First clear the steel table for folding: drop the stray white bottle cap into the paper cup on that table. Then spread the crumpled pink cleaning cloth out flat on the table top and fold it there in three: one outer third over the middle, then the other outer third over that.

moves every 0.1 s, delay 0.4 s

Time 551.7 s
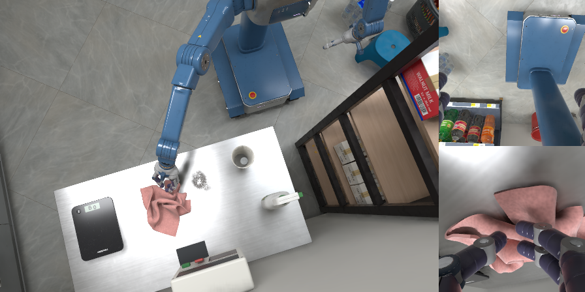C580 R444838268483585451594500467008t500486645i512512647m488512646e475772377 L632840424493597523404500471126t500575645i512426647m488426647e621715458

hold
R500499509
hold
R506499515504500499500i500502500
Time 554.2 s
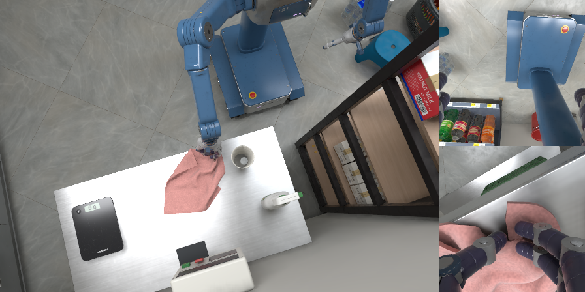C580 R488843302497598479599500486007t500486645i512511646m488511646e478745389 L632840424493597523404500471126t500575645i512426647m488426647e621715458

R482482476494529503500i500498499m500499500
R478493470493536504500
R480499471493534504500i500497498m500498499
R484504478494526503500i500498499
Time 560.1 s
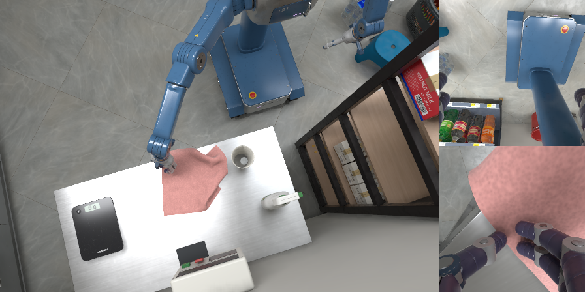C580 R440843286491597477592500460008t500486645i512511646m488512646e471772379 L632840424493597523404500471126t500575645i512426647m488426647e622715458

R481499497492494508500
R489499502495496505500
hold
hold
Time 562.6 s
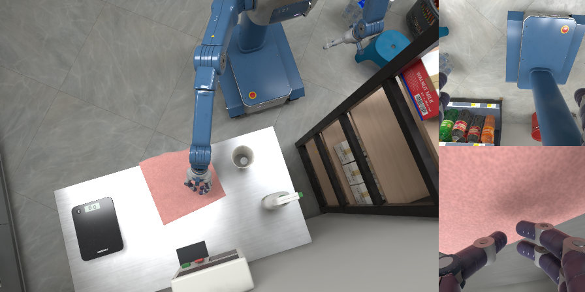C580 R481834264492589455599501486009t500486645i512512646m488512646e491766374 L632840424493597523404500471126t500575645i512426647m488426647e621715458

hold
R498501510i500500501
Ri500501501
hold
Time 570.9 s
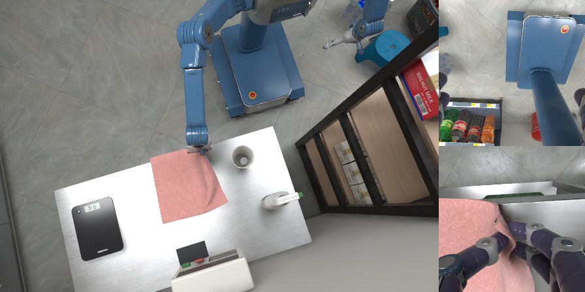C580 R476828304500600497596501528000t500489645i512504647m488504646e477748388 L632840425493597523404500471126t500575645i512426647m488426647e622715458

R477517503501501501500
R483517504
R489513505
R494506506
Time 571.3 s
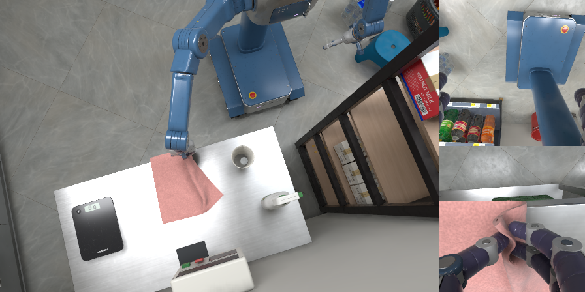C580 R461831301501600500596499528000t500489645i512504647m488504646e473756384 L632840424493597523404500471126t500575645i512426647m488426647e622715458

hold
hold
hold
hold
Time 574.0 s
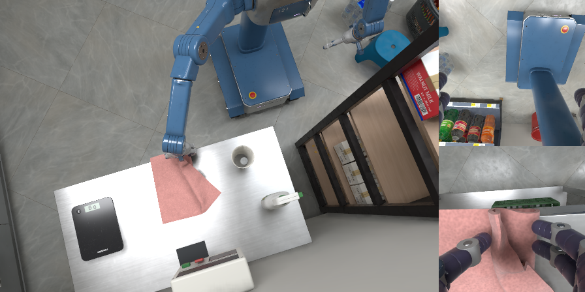C580 R460838301500600501596499527041t500470645i512529647m488529646e473760382 L632840424493597523404500471126t500575645i512426647m488426647e621715458

R496483506500501500500
R496469504499505500500
R504473497497520499500
R512486490495535498500
R517498487494542497500
R518505486493544497500
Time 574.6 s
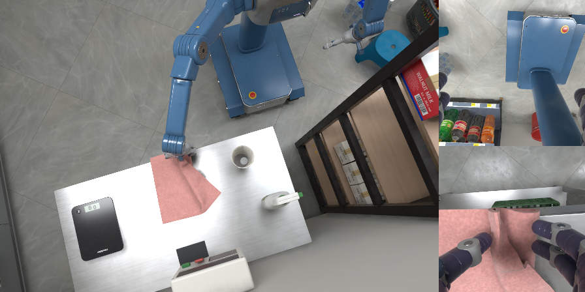C580 R459834300501600501596499527040t500471645i512528647m488528646e473758383 L632840424493597523404500471126t500575645i512426647m488426647e621715458

R518506486493544497500
R518505487493544496500
R520504487494544494500
R519503487495543492500
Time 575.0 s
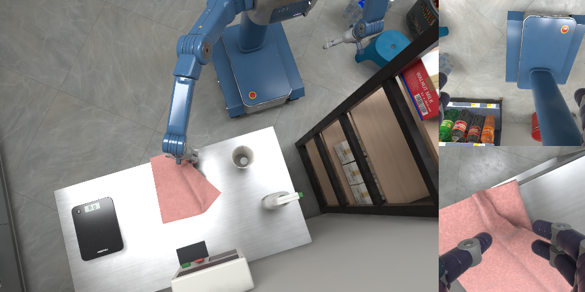C580 R466829293502600492597496476040t500471645i512528647m488528646e478758381 L632840424493597523404500471126t500575645i512426647m488426647e621715458

R518502487495542488500
R518501488495541485500
R517499488494541482500
R516497489493539481500
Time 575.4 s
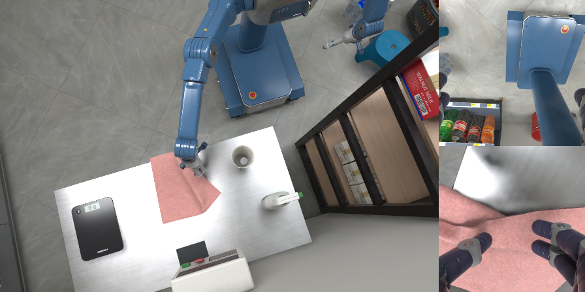C580 R474832284501598483562486423040t500471645i512528647m488528646e484761377 L632840424493597523404500471126t500575645i512426647m488426647e621715458

R516496489493539480500
R516496488494539479500
R515498488495537478500
R514501490496534480500
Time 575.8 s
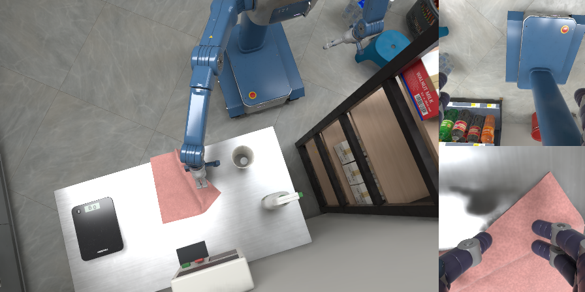C580 R482832275511596473502472404040t500471645i512528647m488528646e487765375 L632840424493597523404500471126t500575645i512426647m488426647e621715458

R509509497497523487500
R503514505498510495500
R499509508
R498502508
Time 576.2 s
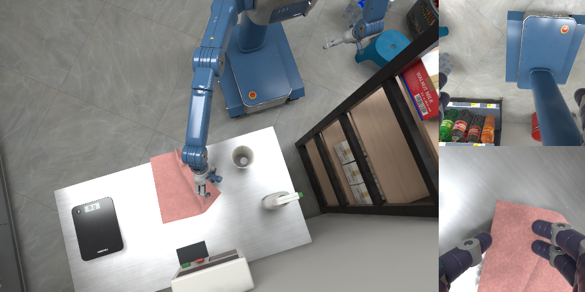C580 R490831265520588457443475422040t500471645i512528647m488528646e488767374 L632840424493597523404500471126t500575645i512426647m488426647e621715458

hold
hold
R499508508
R499516509501500501500
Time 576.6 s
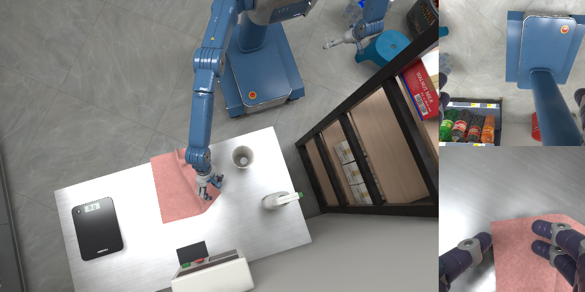C580 R492835264521586453430479431040t500471645i512528647m488528646e488767374 L632840424493597523404500471126t500575645i512426647m488426647e621715458

R499517509
R500513509
R500506509500501501500
hold
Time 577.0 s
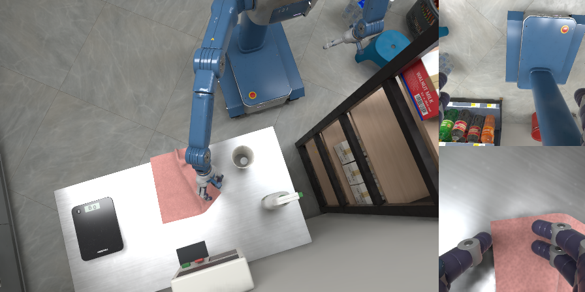C580 R492839264520586454431479431040t500471645i512528647m488528646e489769373 L632840424493597523404500471126t500575645i512426647m488426647e621715458

hold
R498502507t500498501
hold
hold
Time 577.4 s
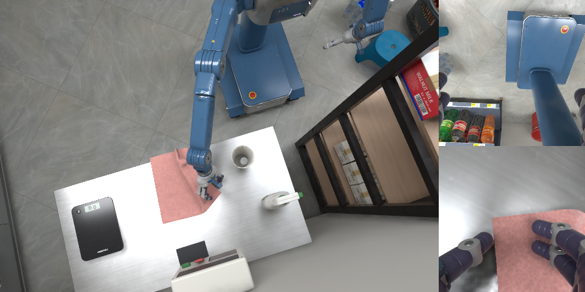C580 R492842264520587454431479431039t500472645i512528647m488528646e489770373 L632840424493597523404500471126t500575645i512426647m488426647e621715458

Rt500504500i500495500m500496500
hold
Rt500504500i500495500m500496500
R498501507t500504500i500495500m500496500
Rt500504500i500495500m500496500
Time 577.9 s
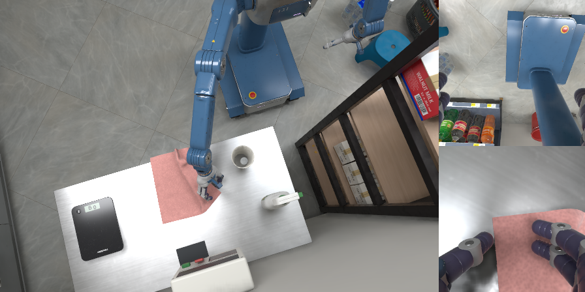C580 R492842264520587454431479431039t500472645i512528647m488528646e489770373 L632840425493597523404500471126t500575645i512426647m488426647e621715458

Rt500504500i500495500m500496500
Rt500504500i500495500m500496500
Ri500495500m500496500
Rt500504500i500495500m500496500
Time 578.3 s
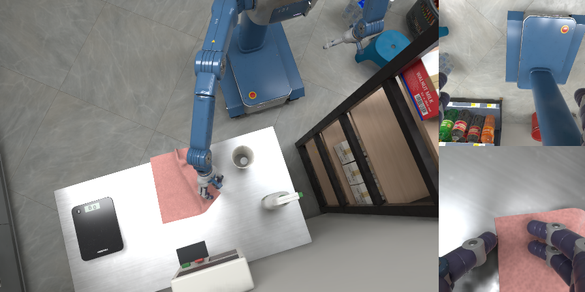C580 R492843264520587454431479431028t500477645i512522646m488523646e489770373 L632840424493597523404500471126t500575645i512426647m488426647e621715458

R499501508i500495500m500496500
Rt500504500i500495500m500496500
R499501508t500503501i500495500m500496500
R499502507t500503501i500495500m500495500
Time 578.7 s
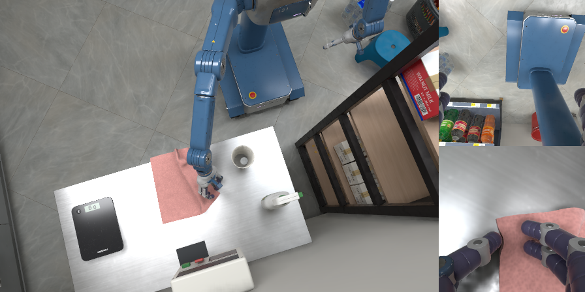C580 R492843264520587454431479431018t500482645i512516647m488518646e489770373 L632840424493597523404500471126t500575645i512426647m488426647e621715458

Rt500504500i500495500m500495500
Rt500505500i500495500m500495500
R500502509t500505500i500495500m500495500
R500503509t500505500i500495500m500495500
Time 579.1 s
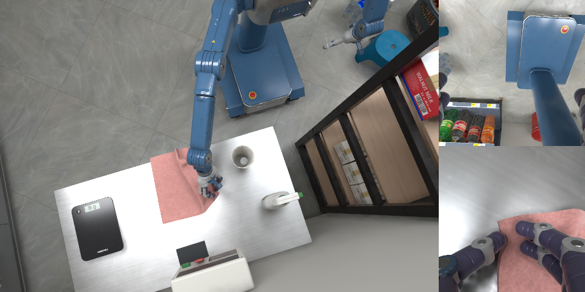C580 R492843264519587454431479431009t500486645i512510647m488515647e489771372 L632840424493597523404500471126t500575645i512426647m488426647e621715458

Rt500505500i500495500m500494500
Rt500505500i500496500m500494500
R500504509t500505500m500498500
Rt500506498i500494498m500494498
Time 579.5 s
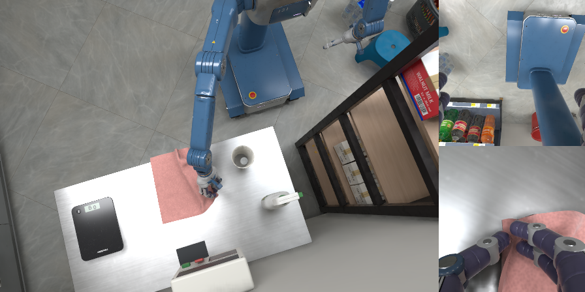C580 R492843263519586453431478431000t500491646i512505647m488511647e489771372 L632840424493597523404500471126t500575645i512426647m488426647e621715458

Rt500516491i500486493m500486494
Rt500524485i500480489m500479490
Rt500526483i500478487m500477488
R500505510m500481490
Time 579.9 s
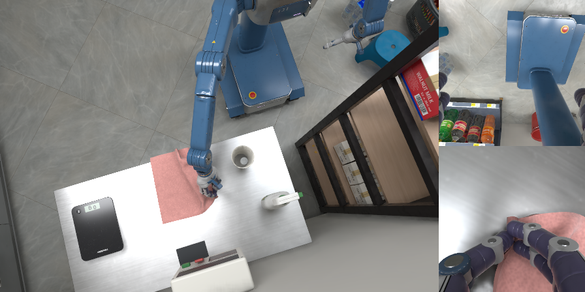C580 R492843263519586453431478431000t500494647i512503648m488508648e490771372 L632840425493597523404500471126t500575645i512426647m488426647e621715458

Rt500519487
hold
Ri500481489
hold
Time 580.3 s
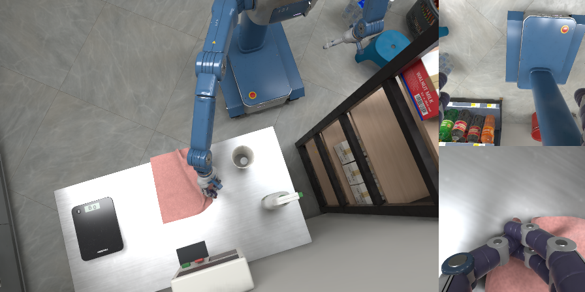C580 R492843263519586453431478431000t500501643i512500646m488500644e490771372 L632840424493597523404500471126t500575645i512426647m488426647e621715458

R499498509500501500500t500518488m500487493
R499487509501500500500t500508494i500492494m500496497
R499477509501499501500t500486501i500513500m500514502
R500477511499491507500t500474502i500522500m500520502
R500483512497481514500i500526501m500526503
R500491512497472521500t500479503m500520502
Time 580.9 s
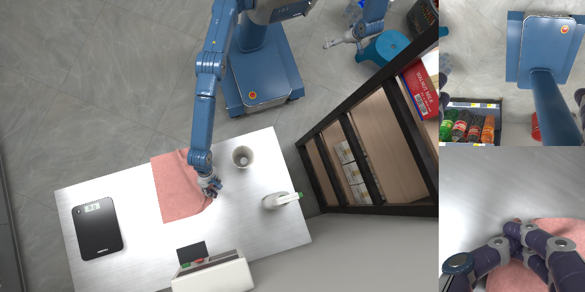C580 R492842263519586453431478431000t500501643i512499646m488499644e489770372 L632840424493597523404500471126t500575645i512426647m488426647e621715458

R500498512498467525500
R499502512499466526500
R499502512498465526500
R499501512498465525500
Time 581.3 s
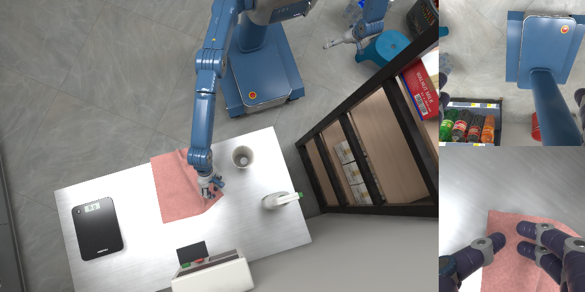C580 R492833263516588455450467420025t500478645i512521646m488520646e491766373 L632840424493597523404500471126t500575645i512426647m488426647e621715458

R498501511499464524500
R498500510498462522500
R498501509496462520500
R497500509495461517500
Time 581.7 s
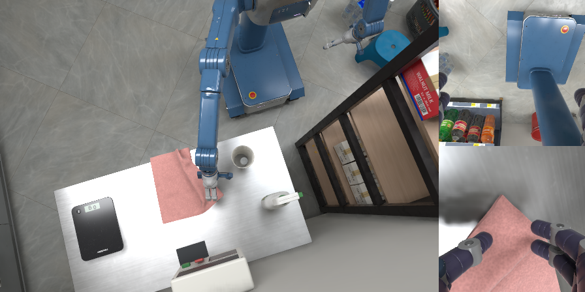C580 R492833264505590456512456411039t500471646i512528646m488528647e493764374 L632840424493597523404500471126t500575645i512426647m488426647e621715458

R496499509495460515500
R495498508495460514500
R496499507495458513500
R496498507495458512500
